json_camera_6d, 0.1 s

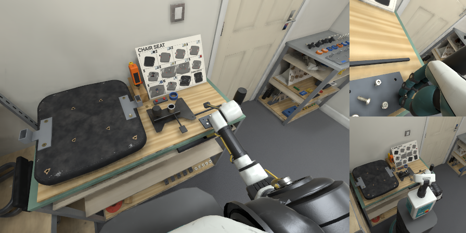R 257 6 815, 2 57 82, 37 -76 53, 1, tips 15 38 125, 24 52 125, 6 55 125, -10 41 60, -21 41 54. Base. Head -20 50. Camera 677, 0 -63 -78
{"arm": {"position": [0.257, 0.006, 0.815], "rotation": [-0.927, -0.294, 0.231, 0.373, -0.763, 0.527], "gripper": 0.001, "thumb": [0.015, 0.038, 0.125], "index": [0.024, 0.052, 0.125], "middle": [0.006, 0.055, 0.125], "ring": [-0.010, 0.041, 0.060], "little": [-0.021, 0.041, 0.054]}, "base": [0.000, 0.000, 0.000], "head": [-0.348, 0.873]}

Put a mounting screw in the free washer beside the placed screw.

{"arm": {"position": [0.256, 0.005, 0.813], "rotation": [-0.928, -0.294, 0.231, 0.373, -0.764, 0.526], "gripper": 0.000, "thumb": [0.015, 0.044, 0.123], "index": [0.023, 0.050, 0.124], "middle": [0.006, 0.050, 0.123], "ring": [-0.010, 0.042, 0.059], "little": [-0.021, 0.040, 0.055]}, "base": [0.000, 0.000, 0.000], "head": [-0.347, 0.873]}
